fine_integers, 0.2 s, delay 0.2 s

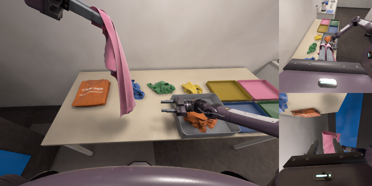R 463 -145 240, 8 99 -12, -100 8 0, 50. L 448 105 688, 22 -82 -52, -98 -20 -10, 3. Base. Head 0 50. Camera 133 0 763, 64 0 -77, 0 -100 0
46257,-14486,23986,-12345,13372,10901,4968,44780,10492,68794,17768,-15334,10839,300,0,0,0,9,8743

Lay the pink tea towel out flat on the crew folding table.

46244,-14473,23995,-12349,13375,10897,4968,45330,9994,68816,19333,-14033,11602,449,-6,6,0,3,8742
